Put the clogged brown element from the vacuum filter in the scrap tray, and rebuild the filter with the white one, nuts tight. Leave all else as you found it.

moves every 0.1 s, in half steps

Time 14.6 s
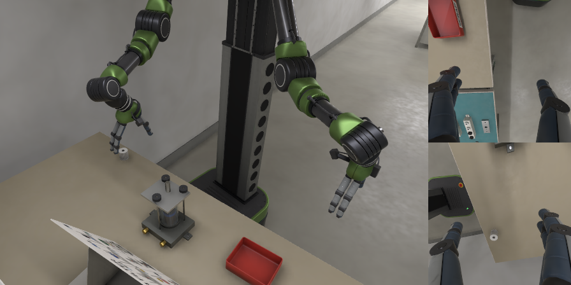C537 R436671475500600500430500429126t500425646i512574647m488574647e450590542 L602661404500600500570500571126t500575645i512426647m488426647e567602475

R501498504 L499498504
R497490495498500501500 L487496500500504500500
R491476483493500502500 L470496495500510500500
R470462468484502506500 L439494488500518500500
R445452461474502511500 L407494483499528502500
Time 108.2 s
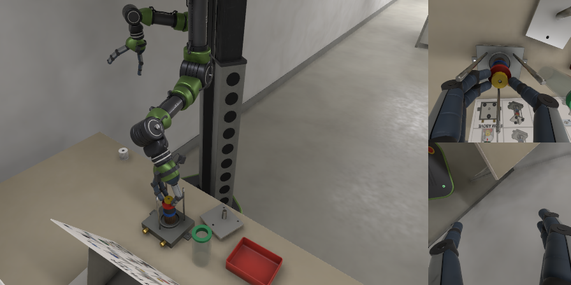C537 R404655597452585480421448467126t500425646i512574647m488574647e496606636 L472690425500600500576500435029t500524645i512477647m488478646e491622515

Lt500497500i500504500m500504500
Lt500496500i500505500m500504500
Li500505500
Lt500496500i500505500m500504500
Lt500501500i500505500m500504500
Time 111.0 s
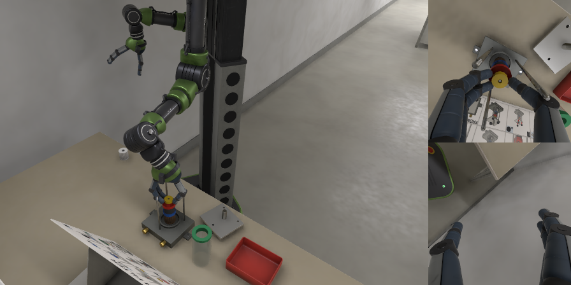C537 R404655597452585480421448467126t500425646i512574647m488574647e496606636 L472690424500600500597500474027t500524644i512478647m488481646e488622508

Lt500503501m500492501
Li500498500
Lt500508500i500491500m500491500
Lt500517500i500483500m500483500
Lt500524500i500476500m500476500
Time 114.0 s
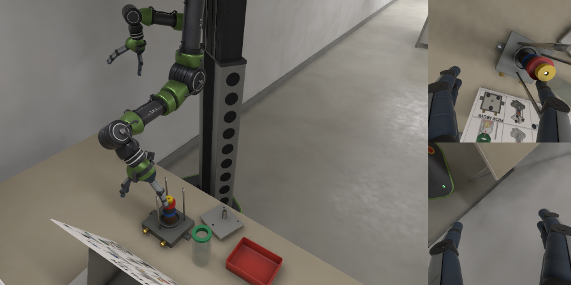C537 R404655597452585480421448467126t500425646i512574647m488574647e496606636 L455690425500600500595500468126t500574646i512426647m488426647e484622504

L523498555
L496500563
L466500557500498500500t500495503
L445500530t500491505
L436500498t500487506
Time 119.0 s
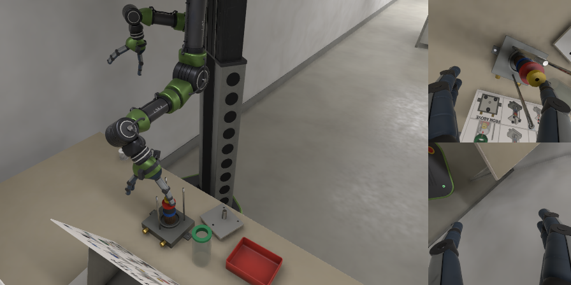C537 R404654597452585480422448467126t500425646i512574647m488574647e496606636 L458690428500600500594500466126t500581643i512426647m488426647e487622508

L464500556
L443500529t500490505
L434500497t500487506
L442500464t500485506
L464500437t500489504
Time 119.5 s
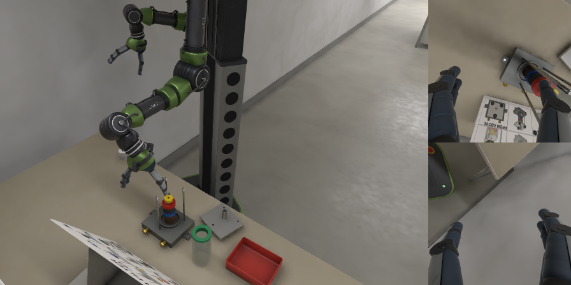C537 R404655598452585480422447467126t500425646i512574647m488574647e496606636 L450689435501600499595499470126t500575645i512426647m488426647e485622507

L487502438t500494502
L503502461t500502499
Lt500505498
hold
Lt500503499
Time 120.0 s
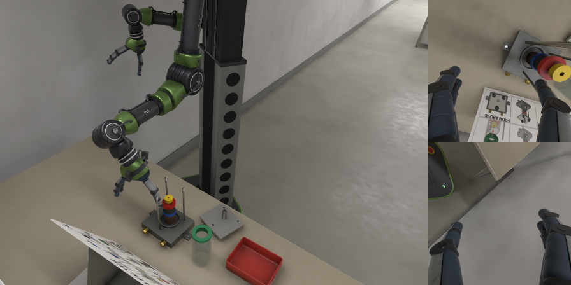C537 R404655597452585480421448467126t500425646i512574647m488574647e496606636 L449690426500600500595500468126t500573646i512426647m488426647e482621502

hold
Lt500501500
hold
hold
L500500500
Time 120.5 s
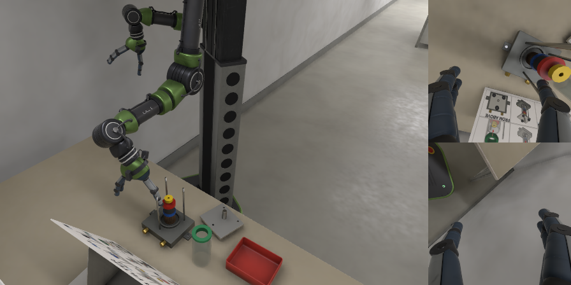C537 R404655597452585480421448467126t500425646i512574647m488574647e496606636 L449690426500600500595500468126t500575645i512426647m488426647e482621502

hold
L499498502
hold
hold
hold
L521498492
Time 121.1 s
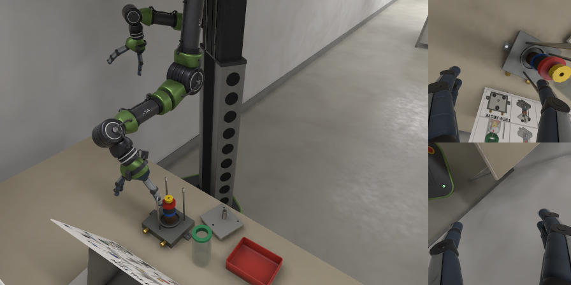C537 R404655597452585480421448467126t500425646i512574647m488574647e496606636 L448690426500600500595500468126t500575645i512426647m488426647e482621502

L543498490
L558498503
L555500525
L536500546
L511500562
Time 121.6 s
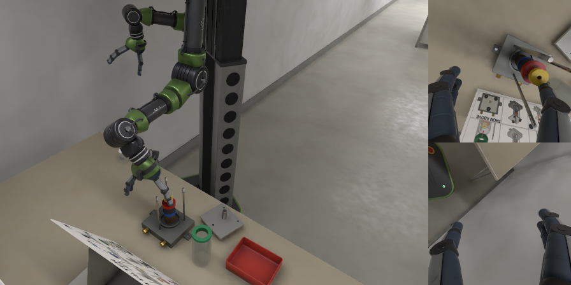C537 R404655597452585480421448467126t500425646i512574647m488574647e496606636 L457690427500600499594500467126t500578644i512426647m488426647e486622507

L480502561
L453502545t500492504
L438502513t500488505
L437500479t500487506
L457500450t500490504
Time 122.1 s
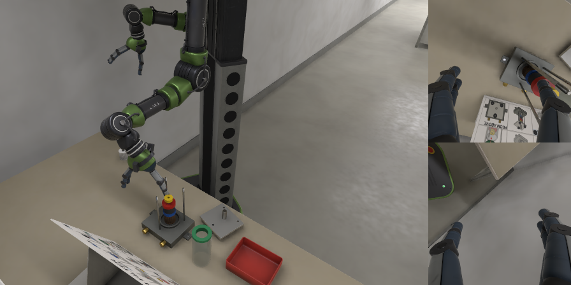C537 R404655598452585480422447467126t500425646i512574647m488574647e496606636 L450690435500600499595499469126t500574646i512426647m488426647e485622508

L487502438t500497501
L522500448t500503499
L546498466
L557498498
L555496525t500502499
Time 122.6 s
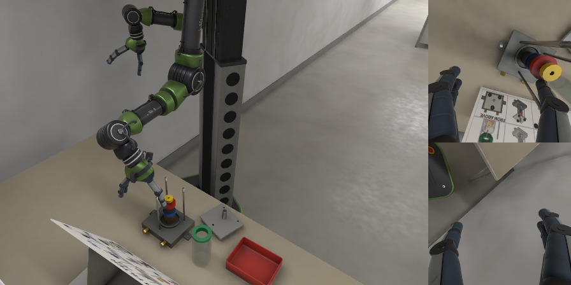C537 R404655597452585480421448467126t500425646i512574647m488574647e496606636 L454690425500600500595500468126t500574646i512426647m488426647e483622503

L534498548
L511500562
L480502561
L453500545t500491504
L436498510t500489505
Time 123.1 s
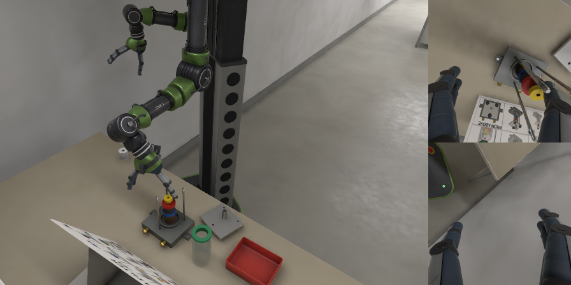C537 R404654597451585480422447467126t500425646i512574647m488574647e496606636 L456690435500600500595500468126t500582642i512426647m488426647e488622511

L436498477t500488505
L457500450t500492504
L487502440t500499501
L522500446t500503499
L548498464t500504498
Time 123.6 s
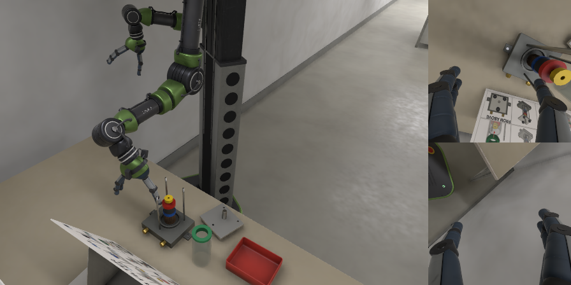C537 R403655597452585480421448467126t500425646i512574647m488574647e496606636 L449690427500600500595500468126t500572647i512426647m488426647e482621502

L565496490
L569496512t500502499
L551498517
hold
hold
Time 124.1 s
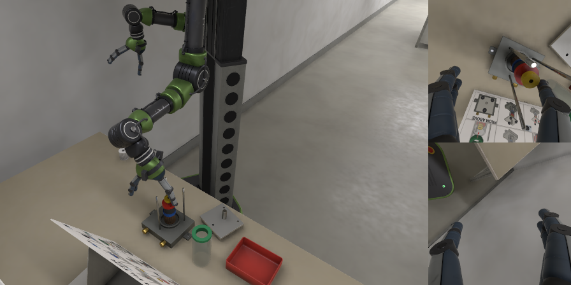C537 R404655597452585480421448467126t500425646i512574647m488574647e496606636 L460690427500600500595500468126t500575645i512426647m488426647e486622507

hold
hold
hold
hold
L501498502
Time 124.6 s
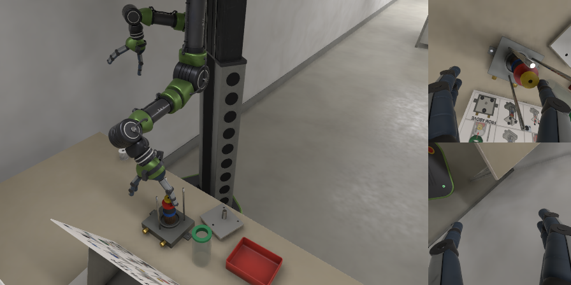C537 R404655597452585480421448467126t500425646i512574647m488574647e496606636 L460690427500600500595500468126t500575645i512426647m488426647e486622507

L503498503
hold
L501498502
hold
hold
L509496505500510500500t500491500i500509500m500509500
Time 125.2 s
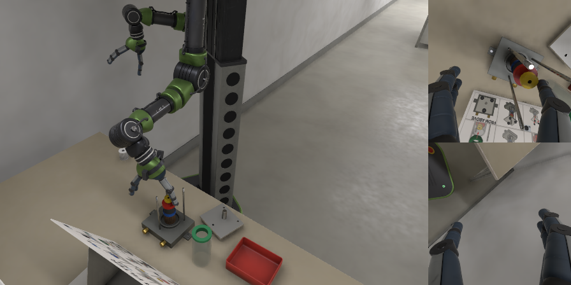C537 R404655597452585480421448467126t500425646i512574647m488574647e496606636 L460690427500600500595500467126t500575645i512426647m488426647e486622507

L517494507500518500500t500488500i500512500m500512500
L523494507500524500500t500488500i500512500m500512500
L524494505500520500500t500489500i500511500m500511500
L523496501500514500500t500488500i500511500m500511500
L521498498t500488500i500511500m500511500
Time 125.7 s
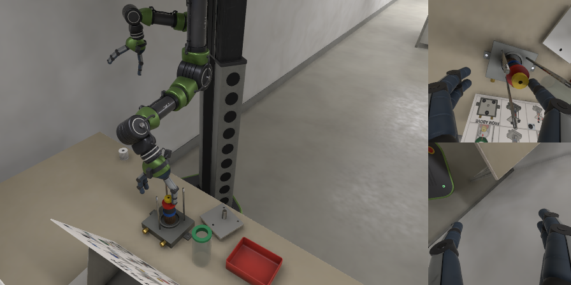C537 R404655597452585480421448467126t500425646i512574647m488574647e496606636 L464689428500600500590500456098t500558646i512443647m488443647e489622511

L521500494t500489500i500511500m500511500
L519500493t500489500i500511500m500511500
L519500491t500489500i500511500m500511500
L519498493t500489500i500511500m500511500
L519498493t500488500i500512500m500512500
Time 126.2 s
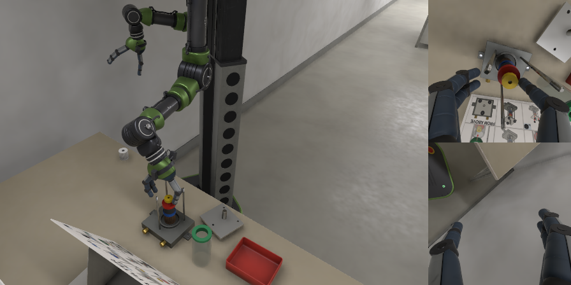C537 R404655597452585480421448467126t500425646i512574647m488574647e496606636 L469689426500600500589500455062t500540646i512460647m488460647e489622512

L519498493t500488500i500512500m500512500
L519500491t500493500i500508500m500508500
L519500493t500490498i500507499m500507499
Lt500497500i500503500m500503500
L507498498t500491498i500507499m500507499
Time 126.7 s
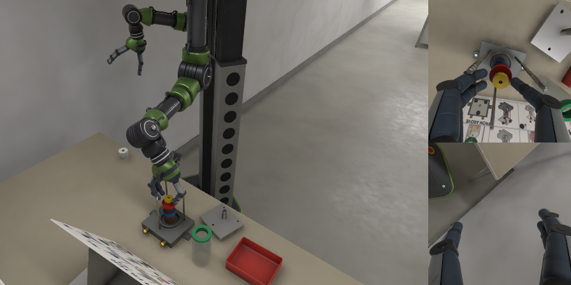C537 R404655597452585480421448467126t500425646i512574647m488574647e496606636 L472689425500600500589500455039t500528645i512471647m488471647e489622512

Lt500481494i500516496m500516496
Lt500496499i500504499m500504499
Lt500506502i500497501m500498501
L499500502t500511503m500492502
Lm500495501
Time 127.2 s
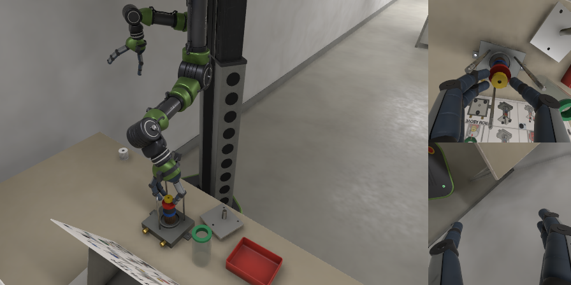C537 R404655597452585480421448467126t500425646i512574647m488574647e496606636 L472689425500600500589500455035t500527645i512474647m488475646e489622512

Lt500503500
Lt500499500
Lt500499500
Lt500499500
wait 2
L500498500500504500500
L500498500500526500500
L499498502500546500500
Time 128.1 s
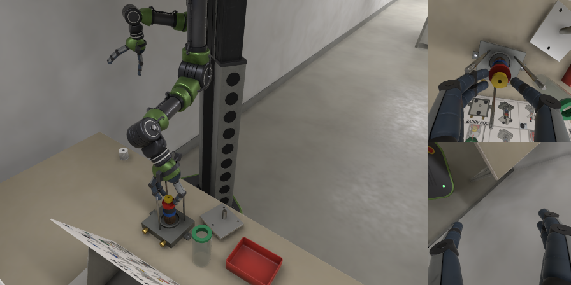C537 R404655597452585480421448467126t500425646i512574647m488574647e496606636 L472689424500600500587500451037t500528645i512473647m488473646e490622512

L501500502500542500500
L501500502498526499500
hold
hold
hold
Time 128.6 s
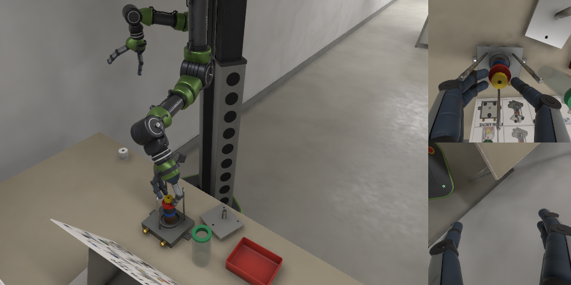C537 R404655597452585480421448467126t500425646i512574647m488574647e496606636 L472689425500600500577500436037t500528645i512473647m488473646e491622516

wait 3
L500498500t500496500i500504500m500504500
Lt500495500i500505500
Lt500495500i500505500m500504500
Lt500495500i500505500m500504500
Lt500495500i500505500m500504500
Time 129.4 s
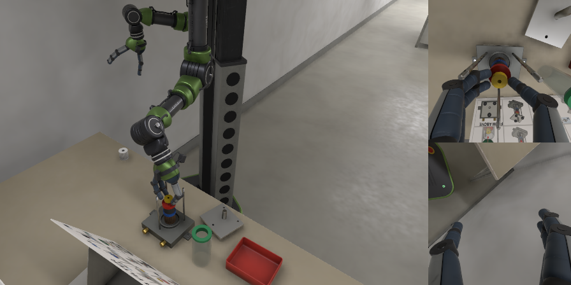C537 R404655597452585480421448467126t500425646i512574647m488574647e496606636 L472689424500600500577500436027t500523645i512478647m488478646e491622516

Lt500495500i500505500m500504500
Lt500501500i500505500m500504500
Lt500501500i500501500m500504501
Lm500504500
Lm500505500
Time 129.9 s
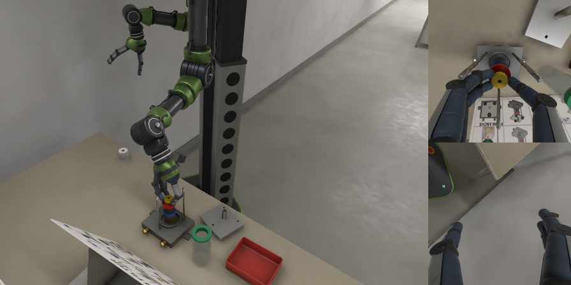C537 R404655597452585480421448467126t500425646i512574647m488574647e496606636 L472689424500600500577500436023t500522646i512482647m488483647e491622516

Lm500506500
Lt500495499i500504499m500503499
Lt500490496i500508497m500506497
Lt500485495i500511496m500509496
L499500502500498500500t500488496i500509497m500508497
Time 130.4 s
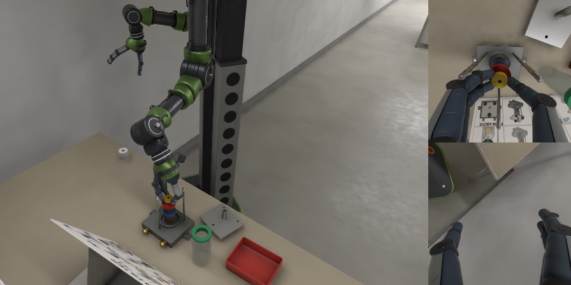C537 R404655597452585480421448467126t500425646i512574647m488574647e496606636 L472689424500600500577500436019t500520645i512483647m488485646e491622516

L499498502500488500500m500508497
L499496502500478500500
L499496502500468500500
L500496500500464500500
L500496500500464500500
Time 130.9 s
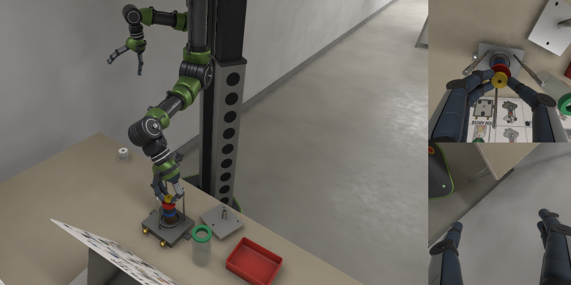C537 R404655597452585480421448467126t500425646i512574647m488574647e496606636 L472689424500600500586500448019t500520645i512483647m488485646e490622513

L499496502500464500500
L501496502502464501500
L502492501502466501500
L502474501502476501500t500489496i500510497m500509497
L501450502t500490497i500509497m500508497
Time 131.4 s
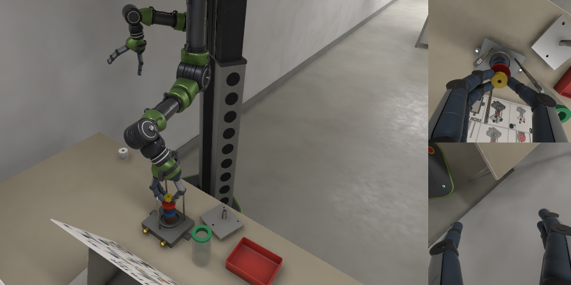C537 R404655597452585480421448467126t500425646i512574647m488574647e496606636 L472687424500600500596500471019t500520645i512483647m488485646e488622509

L501418502
L506400508500500500500
L526406526500510500500
L550430548500522500500t500488496i500511496m500509497
L575460570500534500500t500487495i500512496m500510496
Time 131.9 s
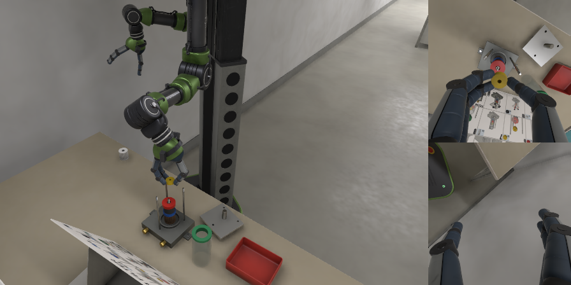C537 R404655597452585480421448467126t500425646i512574647m488574647e496606636 L475670428500600500595500468019t500520645i512483647m488485646e490622514

L588486583500540500500t500485494i500513495m500512495
L579522578501536498500
L561556560501528498500t500488496i500511496m500510497
L535594536t500491497i500510496m500507497
L516618515498508499500
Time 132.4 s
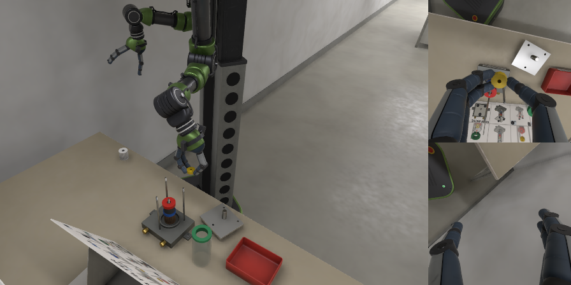C537 R404655597452585480422448467126t500425646i512574647m488574647e496606636 L490676442500600501585501447018t500520645i512483647m488485646e495620534

L503634505t500489497i500511496m500509497
L499638502t500487496i500512496m500510497
L500636500500500500500t500485495i500513495m500511496
L499628502
L499608502
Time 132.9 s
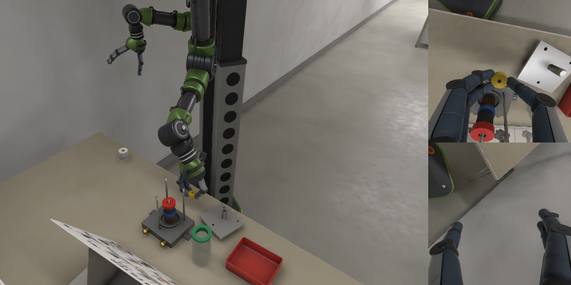C537 R404655597452585480421448467126t500425646i512574647m488574647e496606636 L490704442500600501584500446018t500520645i512483646m488485646e494621531

L499586502
L500566500
L500550500
L500532500
Lt500491497i500510497m500507497
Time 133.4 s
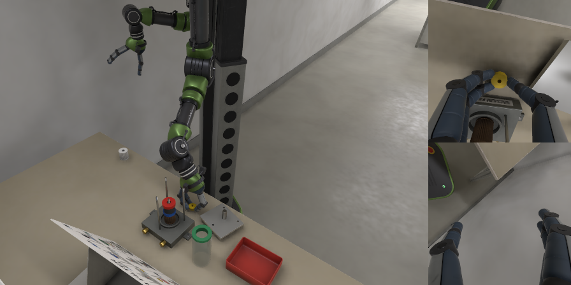C537 R404655597452585480421448467126t500425646i512574647m488574647e496606636 L490718442500600501584500446018t500520645i512483646m488486646e493621526

hold
hold
hold
hold
hold
hold
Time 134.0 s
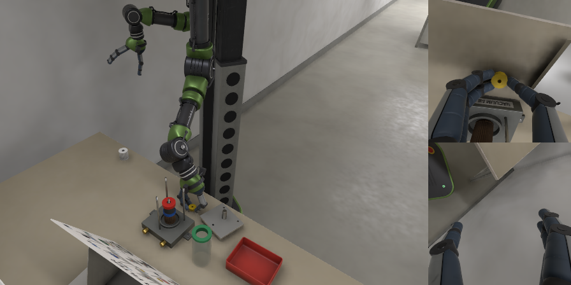C537 R404655597452585480421448467126t500425646i512574647m488574647e496606636 L490719442500600500584500446019t500520645i512483647m488485646e493622525

L500500500
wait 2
Lt500495499i500505499m500504499
Lt500499500i500501500m500501500
Lt500502500i500499500m500498500
L500496500t500503500i500497500m500497500
L500470500t500504500i500496500m500496500
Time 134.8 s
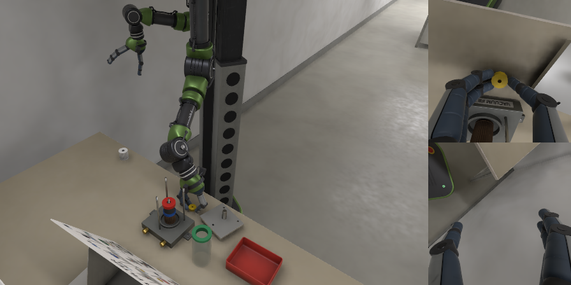C537 R404655597452585480421448467126t500425646i512574647m488574647e496606636 L490719442500600500584500446022t500522645i512482647m488484646e493622525

L500440500t500506500i500492500m500491500
L500404500
L501384502t500502500m500493500
L502370501
L501366502
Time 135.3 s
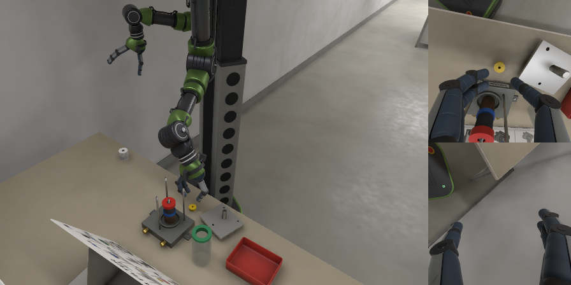C537 R404655597452585480421448467126t500425646i512574647m488574647e496606636 L490700442500600500584500446036t500527645i512474647m488474646e494620532

L500366500
L498368499t500504500i500496500m500496500
L489374488500498500500t500509500i500492500m500491500
L474386476500496500500
L448420451500492500500
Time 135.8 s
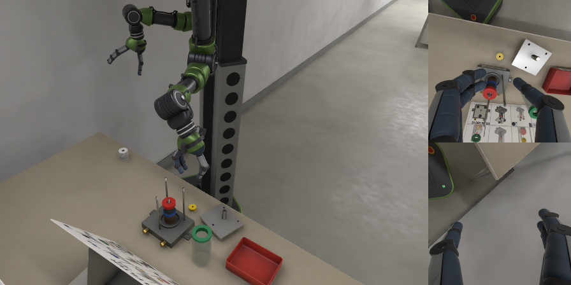C537 R404655597452585480421448467126t500425646i512574647m488574647e496606636 L489673441500600500585500447049t500534645i512468647m488467646e495620534

L427458430502488501500
L417494421502488501500
L420516424502488501500
L441542445
L465562469
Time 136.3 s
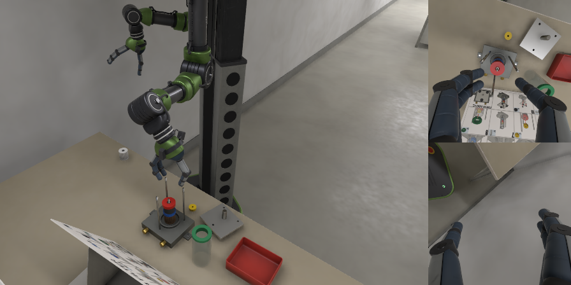C537 R404655597452585480421448467126t500425646i512574647m488574647e496606636 L474671426500600500589500454053t500536645i512466647m488465646e490622514

L486570490500498500500
L496562499
L499542502
hold
hold
